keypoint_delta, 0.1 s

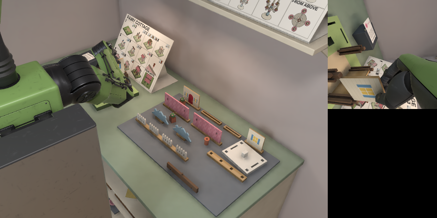R -223 841 1372, 53 74 41, -56 -5 83, 1, tips 15 37 124, 24 53 126, 7 53 125, -10 43 56. Base. Camera 1859, 1 64 77, 100 -1 0

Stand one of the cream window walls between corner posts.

R500504500498500504503501497t502515494i498492497m499492496r500500500 B500500500
